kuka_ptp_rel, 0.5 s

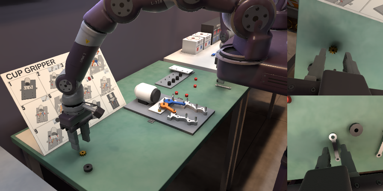R joints 25 39 52 104 0 -15 -27, 263 -281 42, 0 0 -100, 4 -100 0, 25. L joints 35 67 20 61 0 32 -29, 451 466 49, 0 0 -100, 10 -99 0, 39. Torso joints 927. Base. Camera -127 858 571, 54 -69 -47, -79 -61 -2

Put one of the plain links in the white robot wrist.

R: PTP_REL {A1 -0.10, A2 5.21, A3 1.00, A4 -4.42, A5 -0.02, A6 -1.81, A7 0.13}
L: PTP_REL {A1 0.03, A2 -0.06, A3 0.04, A4 0.07, A5 0.03, A6 -0.06, A7 -0.06}
